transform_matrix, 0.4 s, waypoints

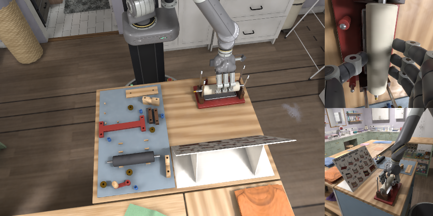R 449 338 94, 26 -1 -97, 97 0 26, 39, tips 0 -32 175, 30 31 178, 0 31 178, -30 31 178. Base. Camera 1158 -5 1055, -54 4 -84, 13 99 -4
matrix: -0.001 0.966 0.259 0.449 1.000 0.003 -0.007 0.338 -0.008 0.259 -0.966 0.094; gripper: 0.039; thumb: 0.000 -0.032 0.175; index: 0.030 0.031 0.178; middle: 0.000 0.031 0.178; ring: -0.030 0.031 0.178
base: 0.000 0.000 0.000

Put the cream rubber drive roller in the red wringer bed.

matrix: 0.014 0.966 0.258 0.449 1.000 -0.012 -0.008 0.338 -0.004 0.258 -0.966 0.084; gripper: 0.025; thumb: 0.000 -0.009 0.168; index: 0.030 0.017 0.174; middle: 0.000 0.018 0.174; ring: -0.030 0.017 0.174
base: 0.000 0.000 0.001
